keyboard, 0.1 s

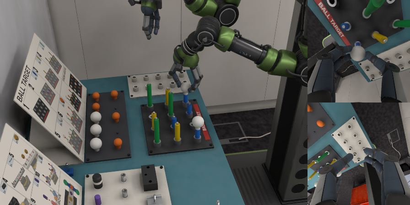R -35 637 1333, 0 100 0, 34 0 94, 26, tips 0 -22 146, 12 21 147, -12 21 147. L 84 752 1136, -1 100 0, -89 -1 46, 28, tips 0 22 144, 12 -23 146, -12 -24 145. Base. Camera 843, -2 59 81, 100 4 0

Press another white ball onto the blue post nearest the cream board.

L> r3 x14 thumb 0 9 3 index 0 -7 2 middle 0 -7 2
